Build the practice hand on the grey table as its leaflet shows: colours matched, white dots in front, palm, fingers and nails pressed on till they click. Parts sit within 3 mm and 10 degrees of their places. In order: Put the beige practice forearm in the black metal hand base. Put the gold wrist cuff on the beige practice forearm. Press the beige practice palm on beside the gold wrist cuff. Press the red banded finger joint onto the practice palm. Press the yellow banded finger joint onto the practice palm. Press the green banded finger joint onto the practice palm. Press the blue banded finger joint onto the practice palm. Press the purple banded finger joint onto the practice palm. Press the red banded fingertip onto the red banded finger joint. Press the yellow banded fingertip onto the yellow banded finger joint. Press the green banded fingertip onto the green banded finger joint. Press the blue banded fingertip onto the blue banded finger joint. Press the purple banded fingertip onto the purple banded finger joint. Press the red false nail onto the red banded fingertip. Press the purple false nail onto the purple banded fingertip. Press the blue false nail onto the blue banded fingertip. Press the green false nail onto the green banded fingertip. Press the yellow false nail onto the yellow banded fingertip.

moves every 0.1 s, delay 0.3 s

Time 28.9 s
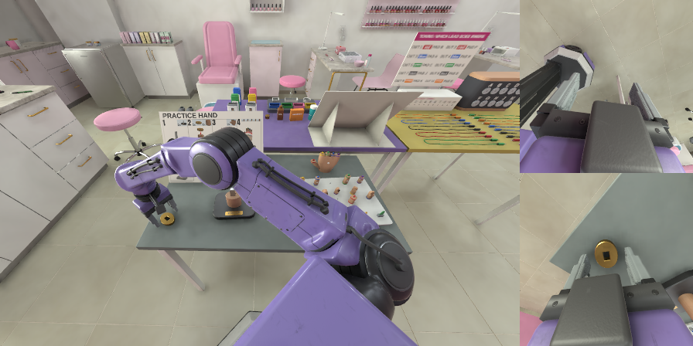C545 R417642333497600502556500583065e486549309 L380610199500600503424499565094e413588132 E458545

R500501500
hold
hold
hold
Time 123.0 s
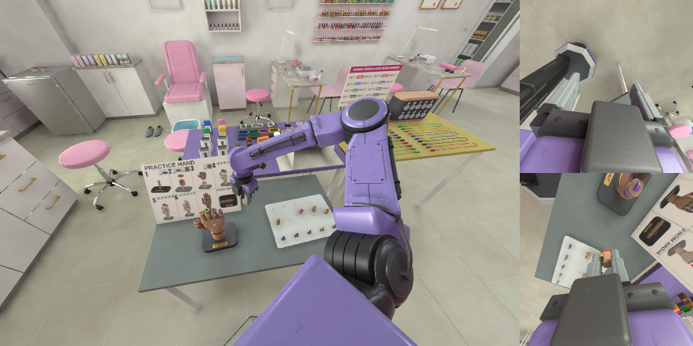C545 R487641353498600498422500563021e559549341 L380610199500600503424499565094e413588132 E458545

R447484483500522501500e451488489
R448490484500522501500e452495489
R452500486500520501500
R456509488500518501500
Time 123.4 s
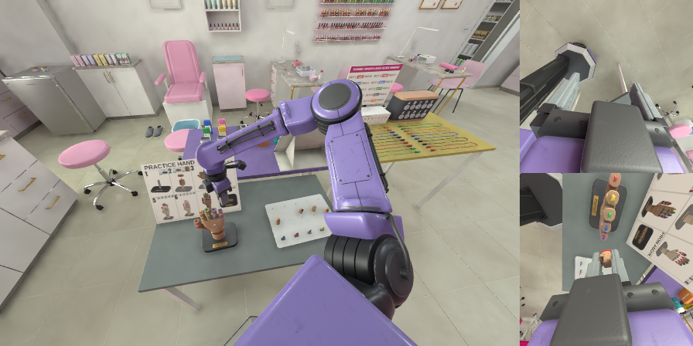C545 R467631346498600498444500583021e540540338 L380610199500600503424499565094e413588132 E458545

R464517491500515501500
R474524493500511501500
R485526496500506501500
R493525499500503501500
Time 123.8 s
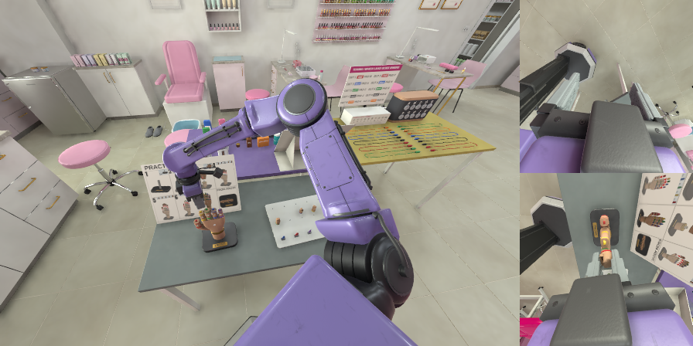C545 R449630340498600499468500595021e522539333 L380610199500600503424499565094e413588132 E458545

R498520501
R501516501
R501512500
R501511499
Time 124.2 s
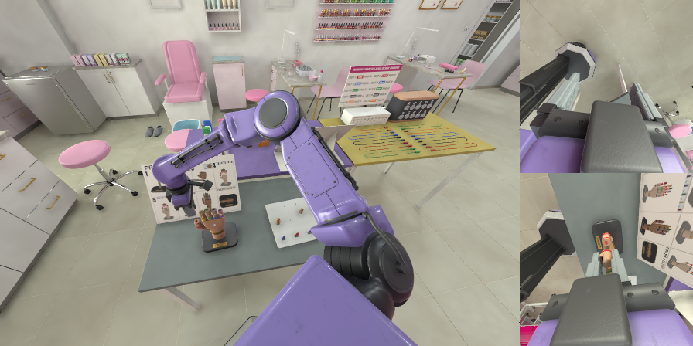C545 R441639337497600499478500598021e513544332 L380610199500600503424499565094e413588132 E458545

R500509500
R500506500
R500503501
hold
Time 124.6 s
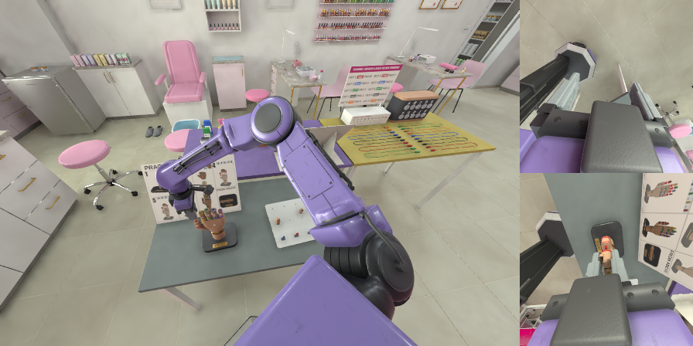C545 R441644337497600499478500598021e511546332 L380610199500600503424499565094e413588132 E458545

hold
hold
hold
R500500500
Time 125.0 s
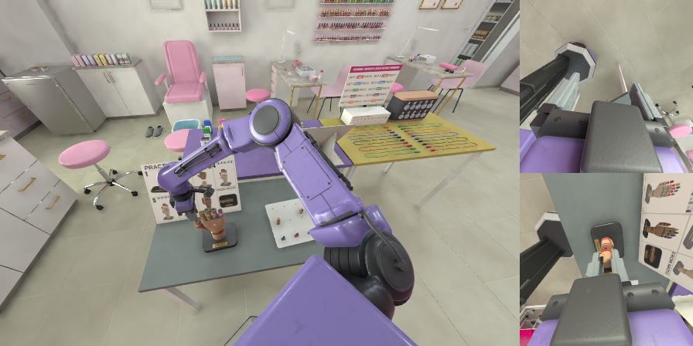C545 R441646338497600499478500598021e510547332 L380610199500600503424499565094e413588132 E458545

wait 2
R500501499500498500500
R500503499500496500500
R501505499500494500500e501506504
R501506499500493500500
R501506500500493500500
R501506500
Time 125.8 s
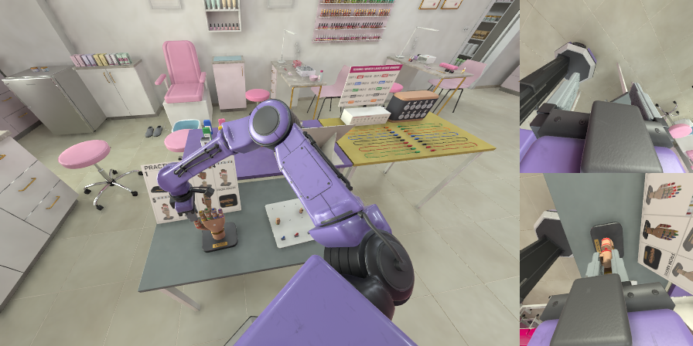C545 R441647337497600499475500597021e510548332 L380610199500600503424499565094e413588132 E458545

R501505500
R501505500
R500506500
R500506500
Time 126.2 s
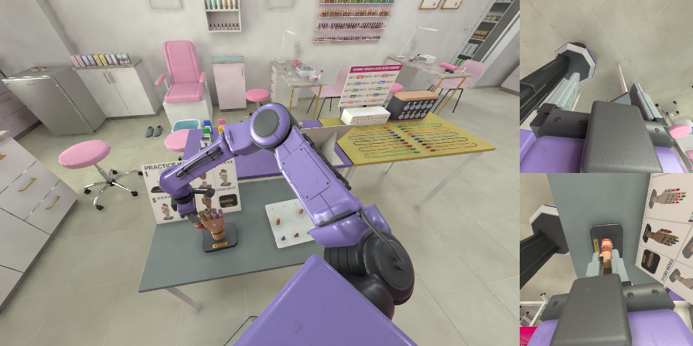C545 R441649337497600499468500595021e510550333 L380611199500600503424499565094e413588132 E458545

R500506500
R500507500
R500508500
R500509500
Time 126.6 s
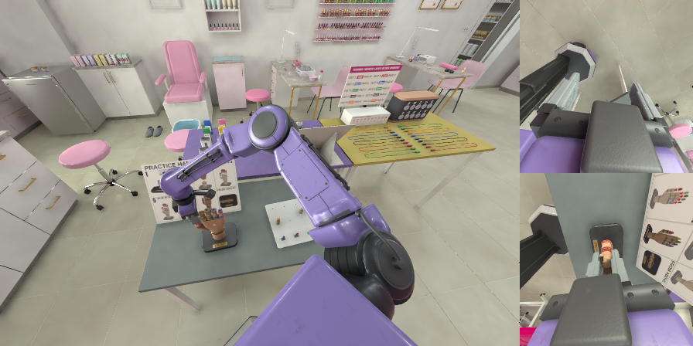C545 R442651337497600499468500595021e510551333 L380611199500600503424499565094e413588132 E458545

R500511500
R500512500
R500511499
hold
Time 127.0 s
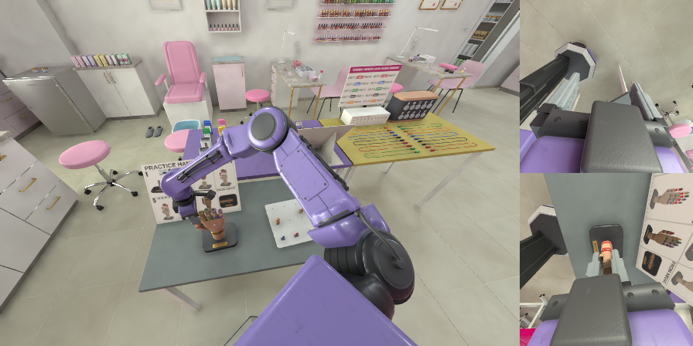C545 R441652338496600499468500595021e509552334 L380611199500600503424498565094e413588133 E458545

R500508499
R500506500
R500504499
R500502499
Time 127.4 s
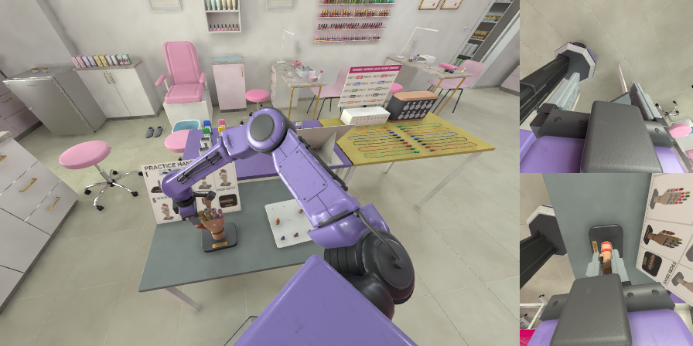C545 R441653338496600500468499595021e508552334 L380611200500600503424498565094e413588133 E458545

R500501499
hold
hold
R500501499500500500514
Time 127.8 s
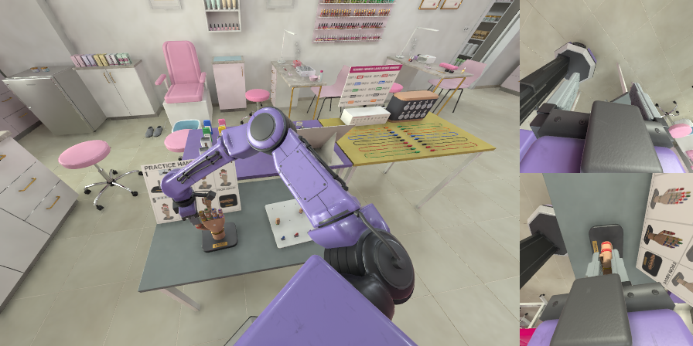C545 R441653338497600499468500595021e509552333 L380610199500600503424498565094e413588132 E458545

hold
hold
hold
R500493500
R500482501
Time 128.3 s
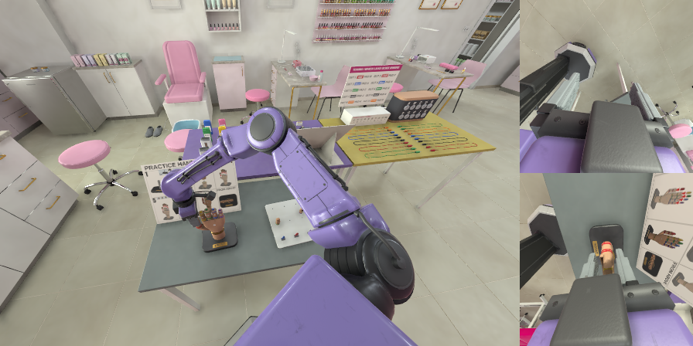C545 R441653337497600499468500595035e509552333 L380610199500600503424499565094e413588132 E458545

R500467501e511485500
R501453501e515478498
R510446502500502500500e523473498
R523446505500504500500
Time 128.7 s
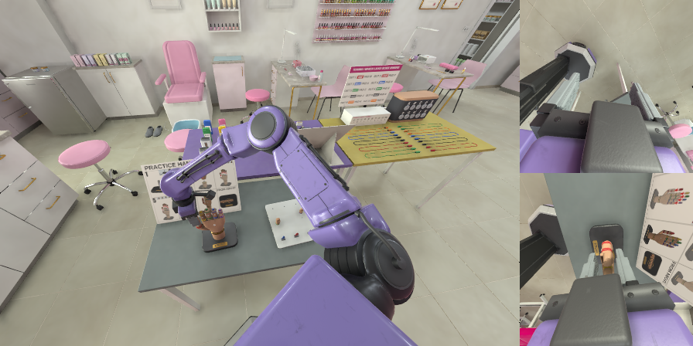C545 R441651337497600499468500595035e509550333 L380611199500600503424499565094e413588132 E458545

R539457511500507499500
R553472516499509499500
R562487519499511499500e557486506
R565498519499512500500e559493506
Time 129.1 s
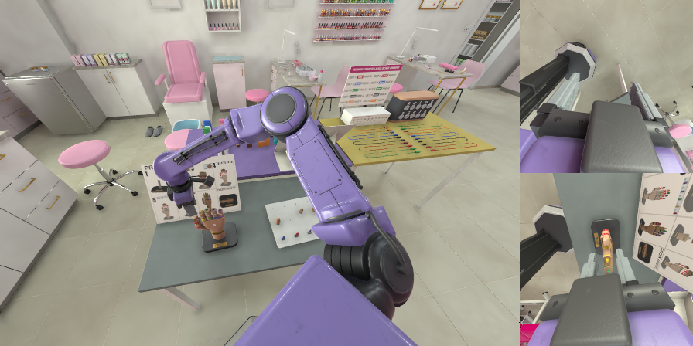C545 R445632338496600500470499596035e518541332 L380610199501600503424499565094e413588132 E458545

R565506519500512499500e557498504
R564512518500511499500e554503502
R563517517500511499500e552508501
R562519518500511499500e552512499
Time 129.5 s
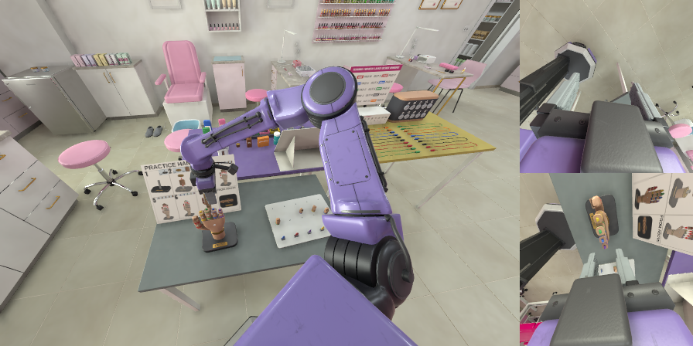C545 R465625344496600500483500599035e538534334 L380610199501600503424499565094e413588132 E458545

R562521518500512499500
R561521518500512499500
R559523518500511499500
R558526518500511499500e544523491
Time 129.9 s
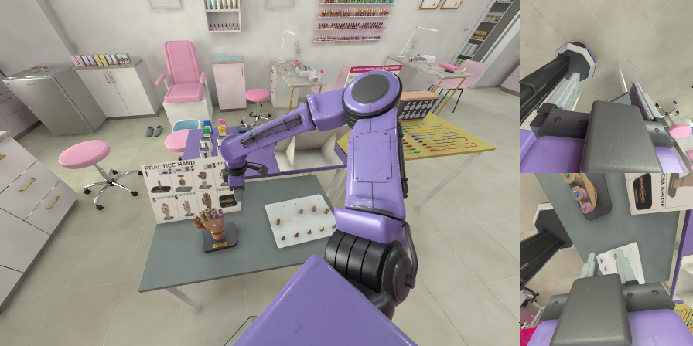C545 R488630351496600500497500600035e558537335 L380611199501600503424499565094e413588132 E458545

R558529518500510499500e539522490
R558530516500510499500e527508487
R559530516500510499500e510490487
R559530517500511499500e497481491
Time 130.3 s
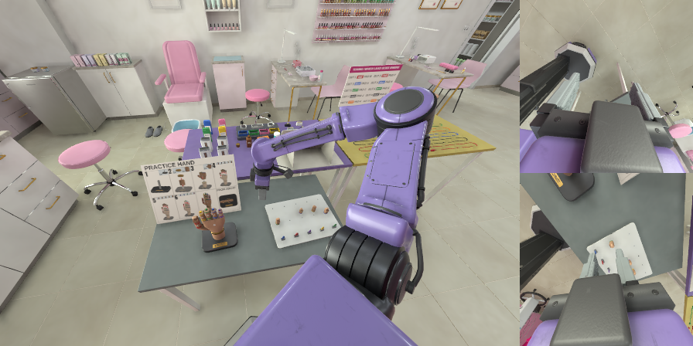C545 R509638357496600501511500599035e576543332 L380610199501600503424499565094e413588132 E458545

R558529519500511499500e491482496
R557530519500511499500e489489501
R556532518500510499500e488497506
R555534516501510499500e488504510
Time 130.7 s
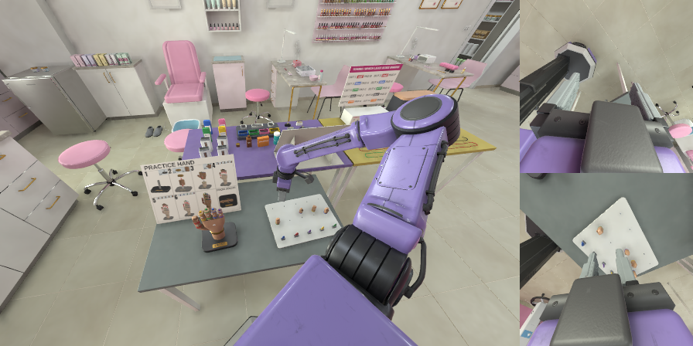C545 R529649363496600501524500597035e582543327 L380610199500600503424499565094e413588132 E458545

R552535515501509499500e490510512
R548533513501509500500e494515512
R542531512501508500500e502521510
R535530510501507500500
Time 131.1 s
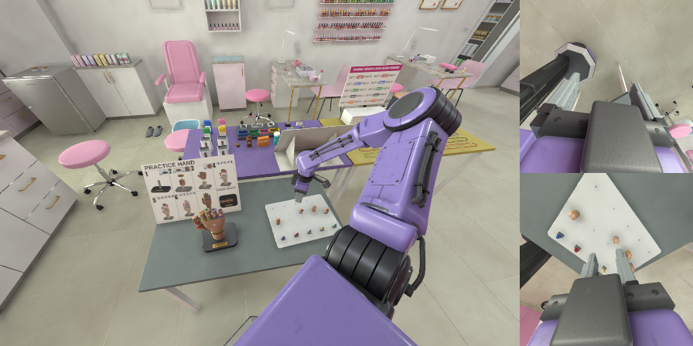C545 R550661370497600501537501593035e579541329 L380610199500600503424499565094e413588132 E458545

R529528508500505499500
R522524507500504500500
R515519505
R508515503
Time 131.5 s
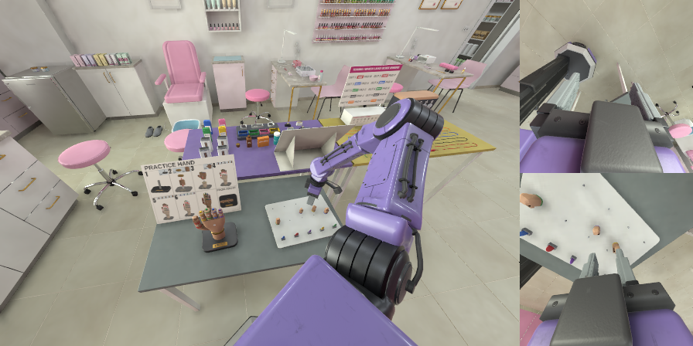C545 R566673374497600502546500589035e579549333 L380610199501600503424499565094e413588132 E458545

R504510501
hold
R500502500
hold
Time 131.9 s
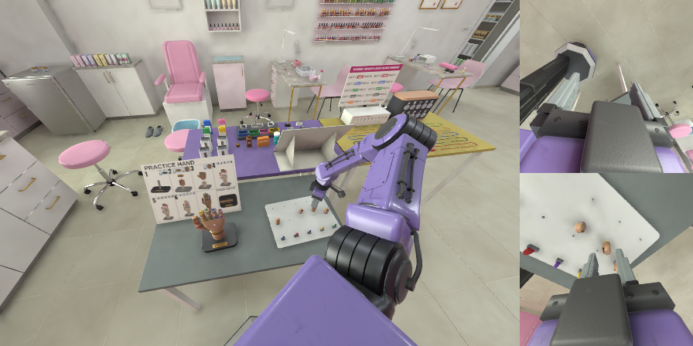C545 R572681376497600501549500587035e582557333 L380610199500600503424499565094e413588132 E458545

R500500500500501500500
hold
hold
hold
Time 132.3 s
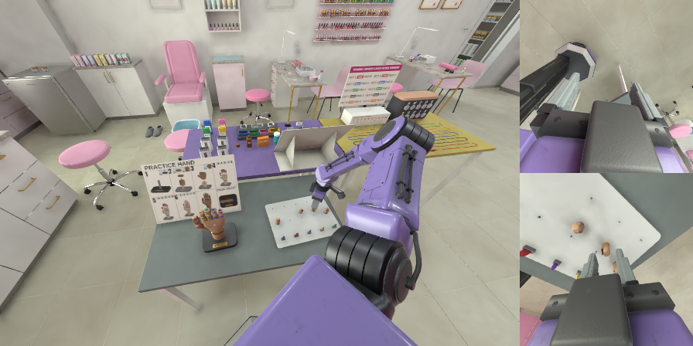C545 R572683376497600502549500587035e583558334 L380610199500600503424499565094e413588132 E458545

R499504500500503500500
R498509500500505500500
R498516500500505500500
R499521499500504500500
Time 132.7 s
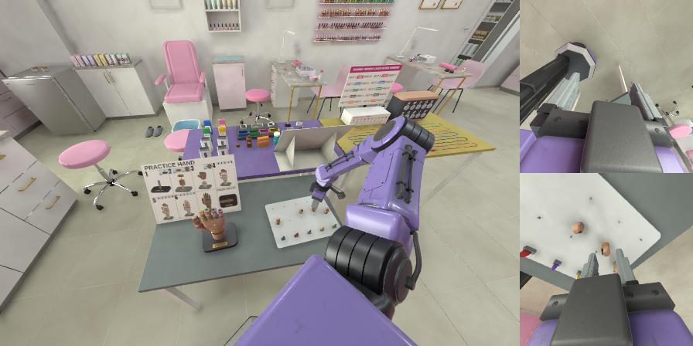C545 R572682376497600502550500586035e583558334 L380610199500600503424499565094e413588132 E458545

R501521500
R501518500
R501513500
R500509499
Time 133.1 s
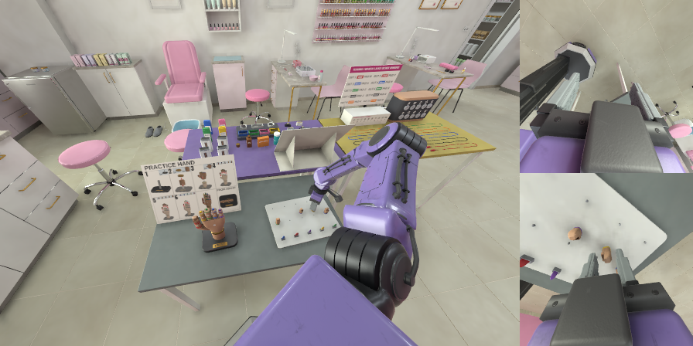C545 R572689376497600502555500583035e582562335 L380610199500600503424499565094e413588132 E458545

R500505500
R499503500
hold
hold
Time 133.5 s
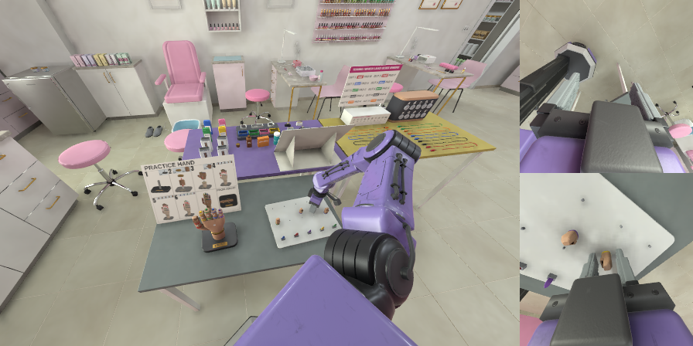C545 R572693376497600502556500583035e583568336 L380610199500600503424499565094e413588132 E458545

hold
R500500500500500500465
hold
hold
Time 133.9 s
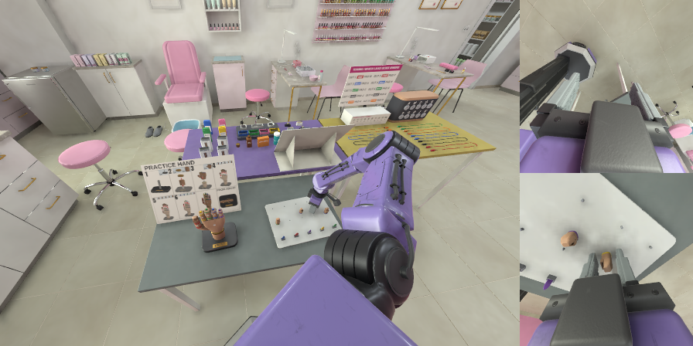C545 R572694376497600502556500583035e583568336 L380610199500600503424499565094e413588132 E458545

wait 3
R500498500
R497489499
R492478498500498500500
R480468494500496500500e489467500
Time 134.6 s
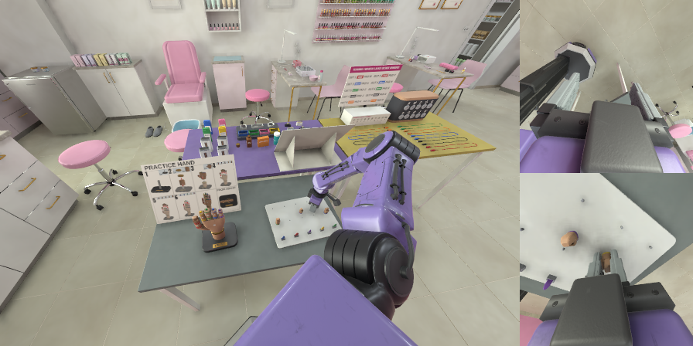C545 R572694376497600502556500583017e583568336 L380610199500600503424499565094e413588132 E458545

R468463489500494500500e483461500
R458461486500493499500e476458500
R453462484499492499500
R449463484499491500500
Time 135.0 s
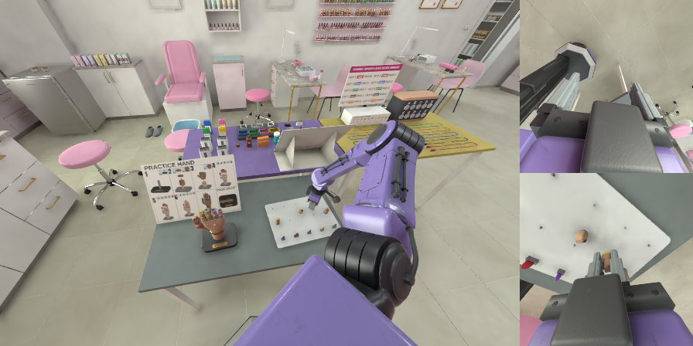C545 R567686375497600502553500585018e581561336 L380610199500600503424499565094e413588132 E458545

R448463483499490500500
R448464484499490500500
R447466484499490500500
R446468484499490500500e478477492
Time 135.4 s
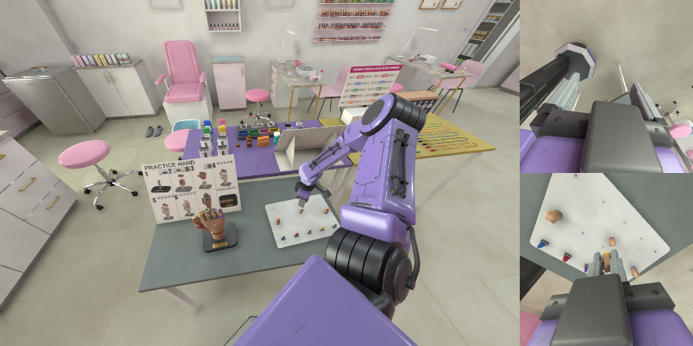C545 R551672370497600502544499590018e571546335 L380610199500600503424499565094e413588132 E458545

R445469483499490501500
R444471483500490501500
R444472483500489500500
R444473483500489500500
